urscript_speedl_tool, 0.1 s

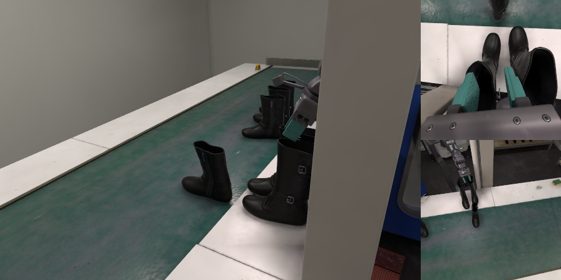R 198 330 746, -46 88 11, 31 4 95, 42. Base. Camera 596, -2 42 91, 100 6 0

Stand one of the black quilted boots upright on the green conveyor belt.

speedl(in_tool([-0.008, 0.001, 0.014, 0.00, 0.00, 0.00]), a=5)
rq_move(141)
set_base([0.000, 0.000, 0.00])
